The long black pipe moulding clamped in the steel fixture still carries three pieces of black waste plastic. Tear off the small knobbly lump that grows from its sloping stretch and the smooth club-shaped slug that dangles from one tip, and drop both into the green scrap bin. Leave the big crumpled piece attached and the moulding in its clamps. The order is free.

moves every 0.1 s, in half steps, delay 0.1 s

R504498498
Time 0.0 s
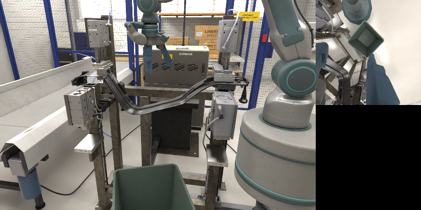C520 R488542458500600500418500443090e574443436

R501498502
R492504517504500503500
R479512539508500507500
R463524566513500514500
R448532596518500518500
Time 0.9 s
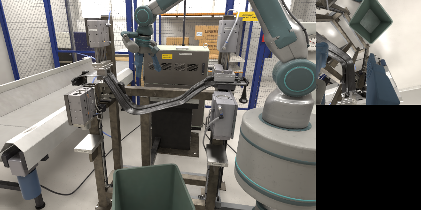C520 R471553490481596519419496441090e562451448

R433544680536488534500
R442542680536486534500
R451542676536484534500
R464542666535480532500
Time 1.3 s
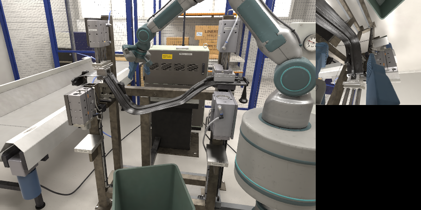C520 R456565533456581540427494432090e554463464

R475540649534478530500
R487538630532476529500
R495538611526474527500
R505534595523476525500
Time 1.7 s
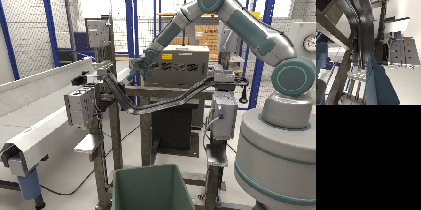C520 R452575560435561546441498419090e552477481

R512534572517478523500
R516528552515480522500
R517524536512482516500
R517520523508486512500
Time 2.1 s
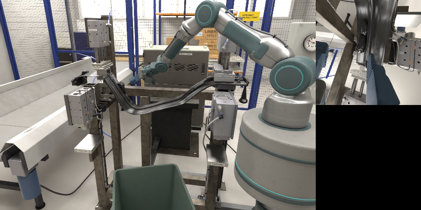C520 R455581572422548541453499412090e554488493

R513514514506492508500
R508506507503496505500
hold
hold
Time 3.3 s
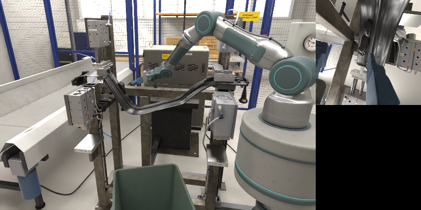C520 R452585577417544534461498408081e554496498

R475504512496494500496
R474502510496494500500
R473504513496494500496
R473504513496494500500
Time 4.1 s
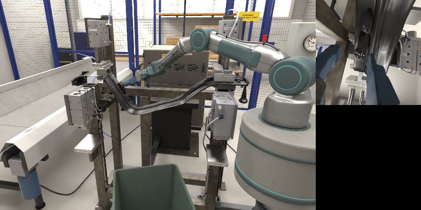C520 R440588583415547524469492405069e550515502

R488500503498496501500
hold
hold
R504496498
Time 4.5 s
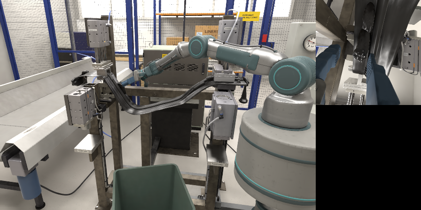C520 R438589584414547522471491405069e550519503

hold
hold
hold
hold
R505494496
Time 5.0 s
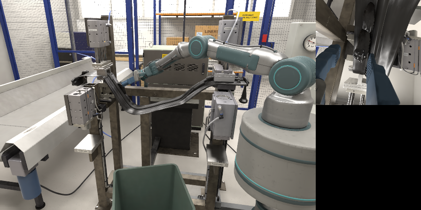C520 R438589584414547522471491405069e550520503

R506492493
hold
R506496495
hold
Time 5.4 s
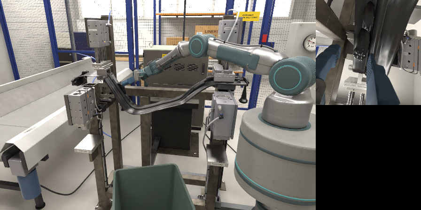C520 R438588584414547522471491405069e550518503

hold
R499498498500500500497
R495502498500500500495
R493506499
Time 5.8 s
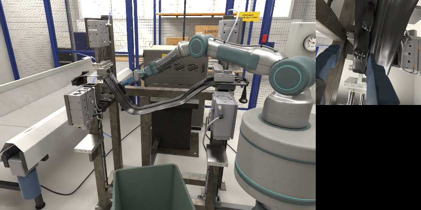C520 R438588584414547522471491405068e550519503

R491506500
R491504500
R491504500501500502496
R492504502
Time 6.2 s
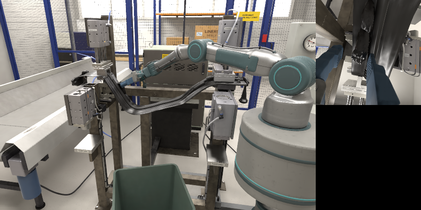C520 R435590585414547522471491405060e549525503

R494504501
R496504500
R496502497
R499500498
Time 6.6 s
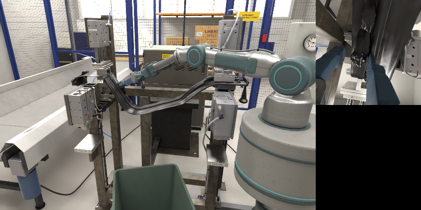C520 R433592585414547522471491405060e548531503

hold
hold
hold
R503498496500500500494
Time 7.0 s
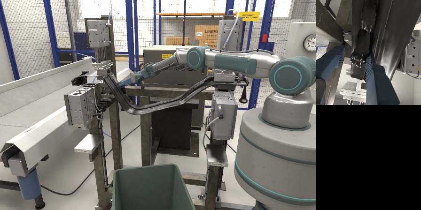C520 R432592586414547522471491405060e548532503

R502500499500500500460
R502500499500502500460
R501500497500502500460
R500498496500500500460
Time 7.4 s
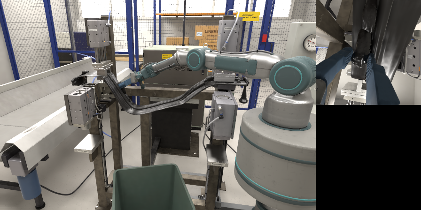C520 R433592587414547522470491405038e548534503

R500498491
hold
hold
hold
R502498490503498505500
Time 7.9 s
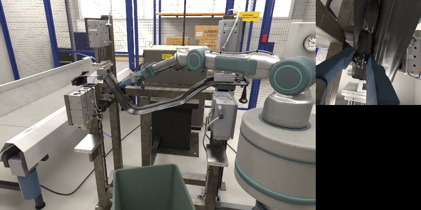C520 R433592587414547522471491405038e548534503

R504496489502498510500
R508494489502500514500
R514494487503500516500
R518492487502500519500
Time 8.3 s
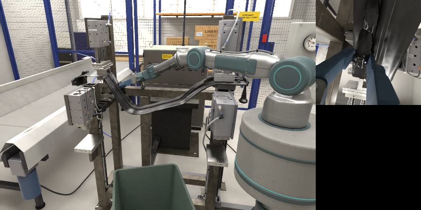C520 R433592587411539523472491405038e549531504

R522492485502500519500
R524492486502500519500
R524492486504500518500
R523492487504500518500
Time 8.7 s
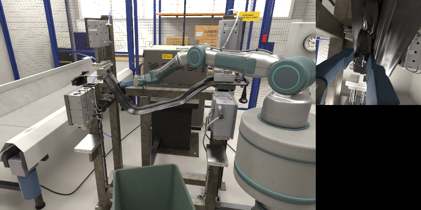C520 R437591586406524524473489404010e551529505

R511496490502498519500
R510500498502500513500
R506498499501500506500
R503494496
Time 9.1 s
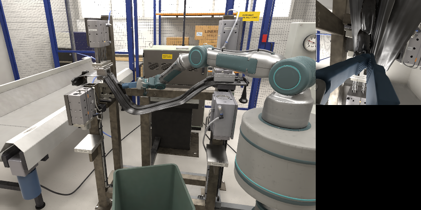C520 R438591585404516524474488404000e551531506

hold
R504496498498502501511
R504496498496504502500
R503492496494506505540
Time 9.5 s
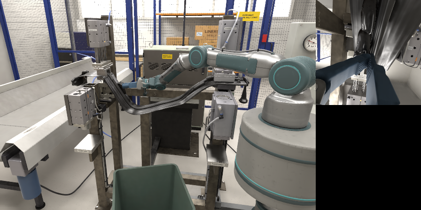C520 R438591585404515524474487404001e551531506

R504490498488510508540
R504490498486512509528
R502488499486512509500
R500488500484512508500
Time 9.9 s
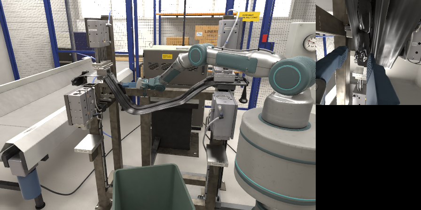C520 R438590585405512530468478408060e550528504

R499486503484512508500
R496486502486512509500
R493486503486512509500
R493488503486512509500
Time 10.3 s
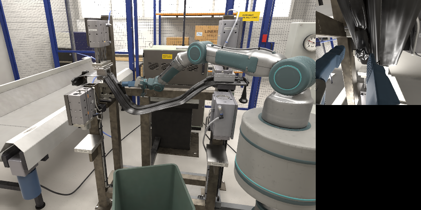C520 R437587586408510538461464415060e548526503

R495488504488510508500
R496492502491508504500
R493494503
R488496503
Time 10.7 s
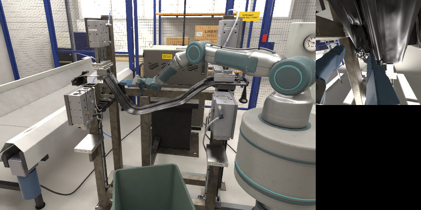C520 R435586587410509542458458420060e547526501

R489498505
R491498504
R491498504
R489500505
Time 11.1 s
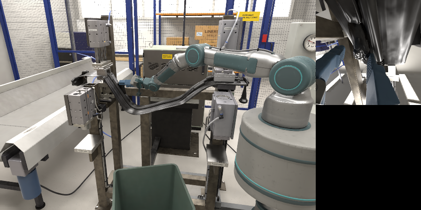C520 R432586588410509542458458420060e546530501

R489500505
R490502507
hold
hold
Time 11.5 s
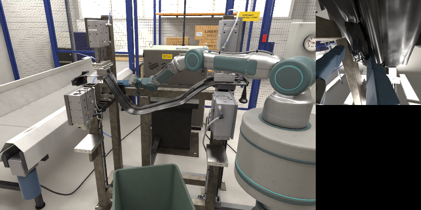C520 R430587589410509542458458419060e545535501

R503500501
hold
R504500500500502500460
R504500500500502500460
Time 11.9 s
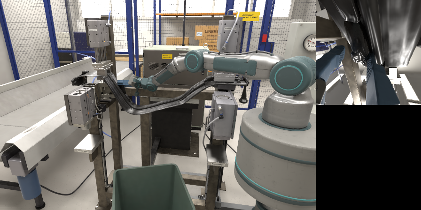C520 R430587590410509542458458420060e545535501

R504500500500500500460
R504500500500500500460
R504500500500500500490
R504498498500500500490
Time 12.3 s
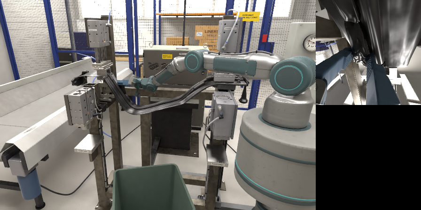C520 R430587590410509542458458419040e545535501

R504498498500500500490
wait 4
R505498502
R509498505
R510498506
R511498510
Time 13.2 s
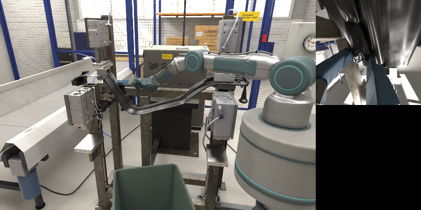C520 R430587590410509542459458419040e546536501

R514498511
R515498513
R518498516
R520496519
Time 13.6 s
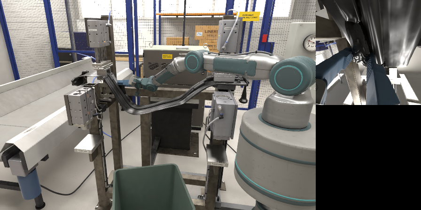C520 R430587590409509541459458419039e546536501

R521496521
hold
hold
R526496521
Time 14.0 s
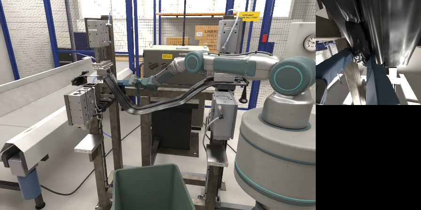C520 R430587590409509540460458419039e546537502

R528494522
R534492524
R536492525
R541490525
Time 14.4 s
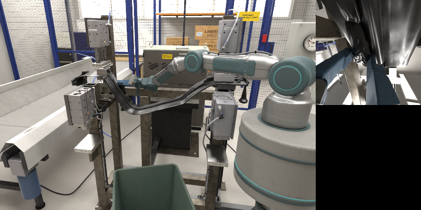C520 R430587590409509540460458418039e546535502

R543488526
R548488526
R550486527
hold
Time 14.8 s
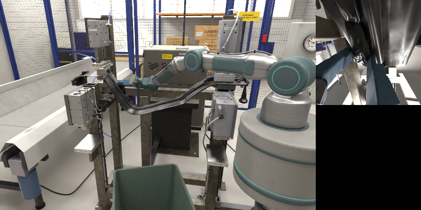C520 R430587590408508538462457418039e547534503

hold
R509492496
R484502485
R488500488
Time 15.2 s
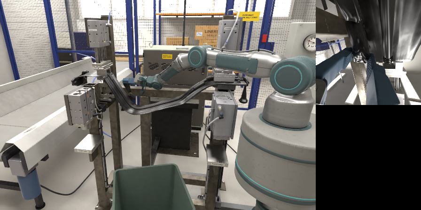C520 R436586594410509542459458419039e549532504

R500496496500502500500
R506494499
R507494501
R507496501
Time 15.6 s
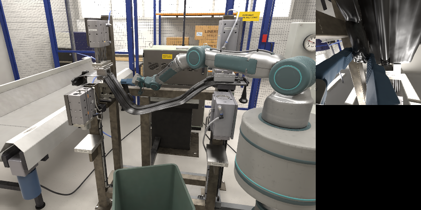C520 R435585593410509543458458420039e548531503

R507496501
R510494498
R515490495502500499500
R522484490503500496500
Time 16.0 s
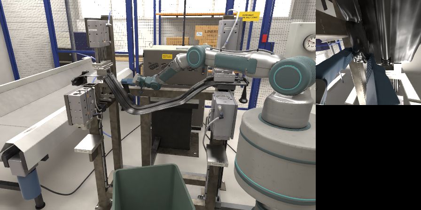C520 R437585593410509543458458420039e548529503

R528476484502498495500
R536474478503498492500
R543472473502498490500
R546470462504498489500
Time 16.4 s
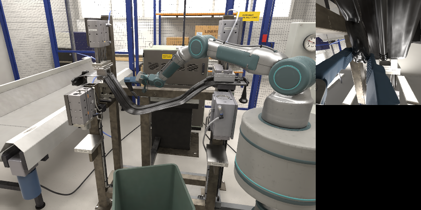C520 R445580588411514542456462419039e551515503

R549470450505498487500
R547476436504498485500
R542484425504498485500
R536494417505496487500
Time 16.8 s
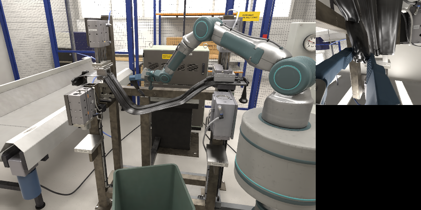C520 R453576577412520543453469417039e554495498

R529500411505496487500
R524506407505496487500
R521512404505496487500
R517518406504494489500
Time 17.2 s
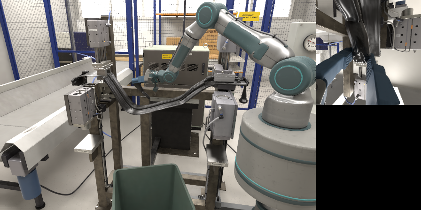C520 R459578555413528541452477415039e554484489

R512522408504494489500
R509528412504494489500
R507530412504494489500
R508534414504494489500
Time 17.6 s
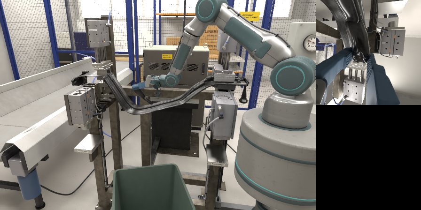C520 R460585537414534539454483413039e551480483

R507538417505494491500
R506542420503494492500
R505546422503494492500
R504550425503494492500
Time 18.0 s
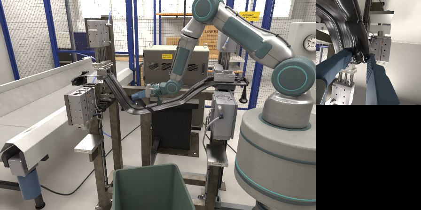C520 R461594520415538536457489411039e546481477

R503554428504494494500
R505554431502496495500
R507558435502496495500
R508558438502496495500
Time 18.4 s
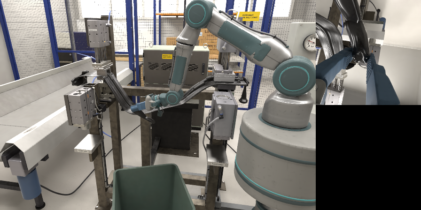C520 R461607506416541534459492409039e538487472

R509562440502496495500
R510566442503496496500
R511568444503496496500
R512568446503496496500
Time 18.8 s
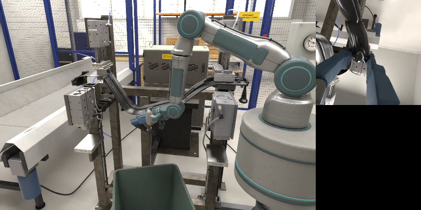C520 R462620495416543533461495408039e530498468

R513568447502496495500
R515570448
R516572450501496497500
R517574452503496496500
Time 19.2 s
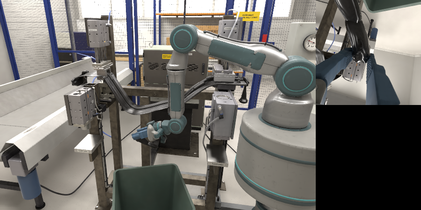C520 R465635484416545531463497407039e523511462

R519576456
R519576456501498497500
R519576456501496497500
R519572460
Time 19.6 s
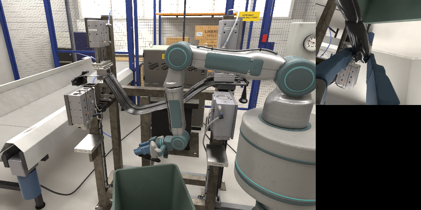C520 R468652475417546530465499406039e518527456

R516566464501498497500
R514554469
R512544474500498500500
R511532481500498500500
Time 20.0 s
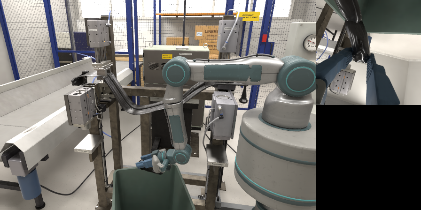C520 R471665468417547530466500406039e516540451

R507522488
R505512491
R503504496
hold
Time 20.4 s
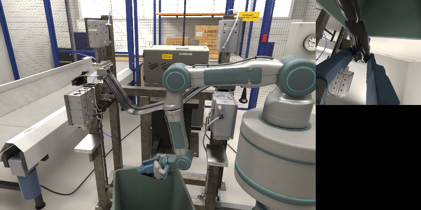C520 R471669466417547529467500406039e516544450

hold
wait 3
R501498502
hold
hold
